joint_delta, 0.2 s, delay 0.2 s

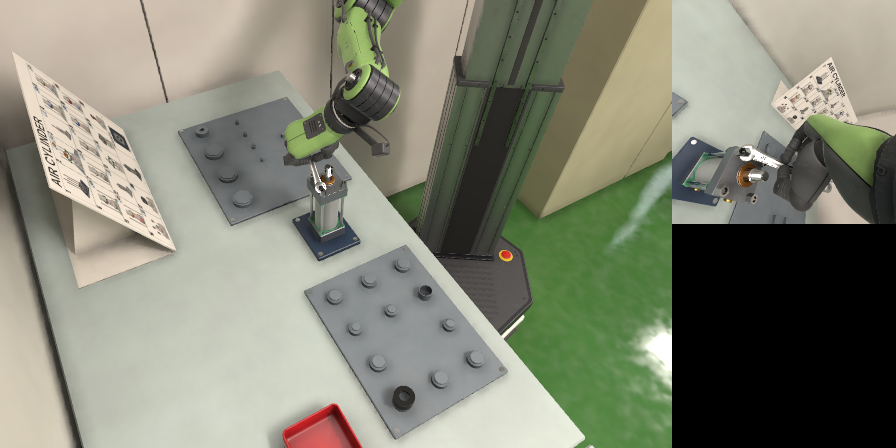R joints -1 38 102 -112 60, 337 -460 184, -44 -3 -90, 28 -95 -10, 0, tips 18 36 107, 19 54 107, 7 45 65, -10 42 58. Torso joints 941. Base. Camera 1066 -390 881, -64 -1 -77, -6 100 3

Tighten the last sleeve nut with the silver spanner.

R494510510492502500t501504498i500498499m500500500r500499501 B500500500
